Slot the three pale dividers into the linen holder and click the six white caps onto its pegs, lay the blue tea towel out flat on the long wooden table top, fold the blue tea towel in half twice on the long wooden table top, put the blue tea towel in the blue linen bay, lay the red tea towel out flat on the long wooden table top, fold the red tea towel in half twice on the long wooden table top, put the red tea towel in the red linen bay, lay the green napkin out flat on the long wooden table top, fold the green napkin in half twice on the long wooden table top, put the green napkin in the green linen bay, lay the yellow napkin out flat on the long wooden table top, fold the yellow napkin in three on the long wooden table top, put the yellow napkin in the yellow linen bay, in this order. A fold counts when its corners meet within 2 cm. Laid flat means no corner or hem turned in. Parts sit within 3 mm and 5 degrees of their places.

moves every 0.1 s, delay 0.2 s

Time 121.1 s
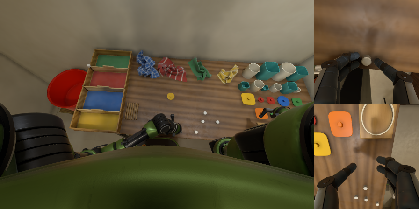C569 R651674291500600500502500400045t500468646i512530647m488530647e573648252 L521702280500600500600500493030t500525646i512477647m488477647e429649238 E500569

Lt500495500i500505500m500506500
Lt500495500i500505500m500506500
Lt500495500i500505500m500506500
Lt500495500i500505500m500506500
Lt500500499i500505500m500501500
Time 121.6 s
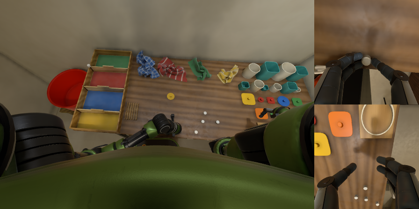C569 R651674291500600500502500400045t500468646i512530647m488530647e573648252 L521702280500600500600500493017t500518646i512484647m488485647e429649238 E500569

L499496500t500495498i500503499m500505498
L498490500t500485494i500510496m500512495
L496478500t500476489i500516493m500518492
L493469500t500475487i500519491m500520490
L487463503500498500500i500520491m500520491
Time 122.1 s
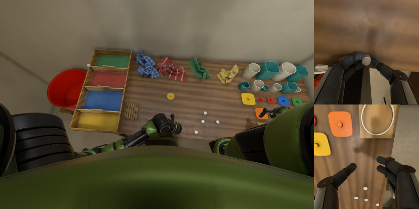C569 R651674291500600500502500400045t500468646i512530647m488530647e573648252 L521700280500600500600500493012t500516645i512486647m488487647e429649238 E500569

L480463508500496500500t500477489
L468468517500492500500t500478489i500520490m500520491
L456474526500489500500
L446479533500486500500
L440483537500484500500
